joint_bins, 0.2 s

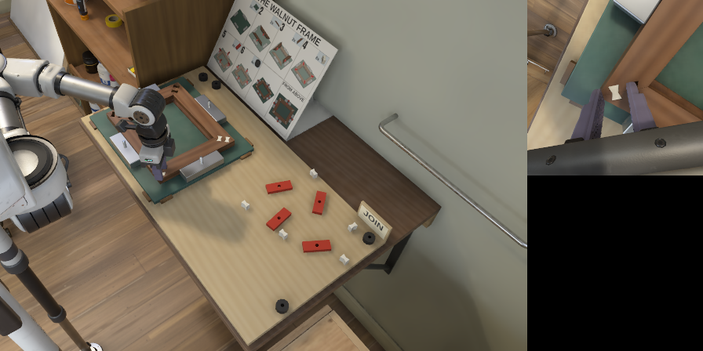R joints -91 95 90 142 87 86 -8, 525 105 62, 0 -1 -100, 67 75 0, 28. Torso joints 688. Base. Camera 260 -658 1028, 39 49 -78, 82 -58 5

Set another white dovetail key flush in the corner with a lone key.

129 129 125 128 125 129 127 65 128 128 128 128
